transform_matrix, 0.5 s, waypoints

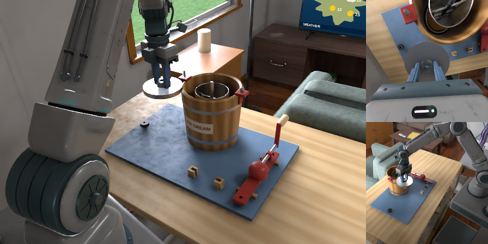R 520 310 256, 0 0 -100, -1 -100 0, 33. Base. Camera -44 -383 705, 56 61 -56, 71 -70 -5
matrix: 1.000 -0.015 0.004 0.520 -0.015 -1.000 -0.004 0.310 0.004 0.004 -1.000 0.256; gripper: 0.033
base: 0.000 0.000 0.000

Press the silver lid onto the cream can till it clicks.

matrix: 1.000 -0.014 0.005 0.631 -0.014 -1.000 0.003 0.250 0.005 -0.003 -1.000 0.309; gripper: 0.023
